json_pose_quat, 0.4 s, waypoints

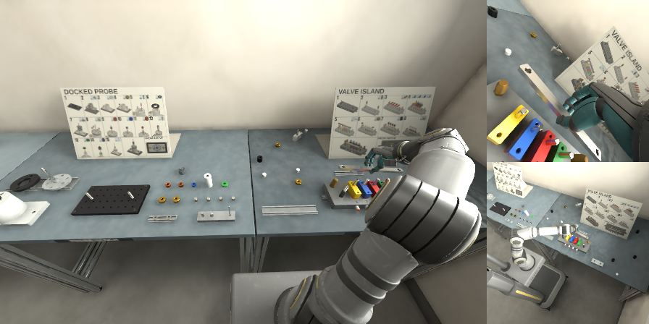R 434 -298 109, 1 -1 -100, 100 0 1, 11, tips 13 29 104, 17 53 105, 3 52 106. Base. Camera 22 155 551, 72 -2 -69, -3 -100 0
{"arm": {"position": [0.434, -0.298, 0.109], "rotation": [0.004, 0.709, 0.706, 0.000], "gripper": 0.011, "thumb": [0.013, 0.029, 0.104], "index": [0.017, 0.053, 0.105], "middle": [0.003, 0.052, 0.106]}, "base": [0.000, 0.000, 0.000]}

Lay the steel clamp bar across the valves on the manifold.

{"arm": {"position": [0.378, -0.296, 0.111], "rotation": [0.000, 0.708, 0.706, -0.001], "gripper": 0.000, "thumb": [0.014, 0.045, 0.098], "index": [0.017, 0.043, 0.102], "middle": [0.004, 0.046, 0.103]}}
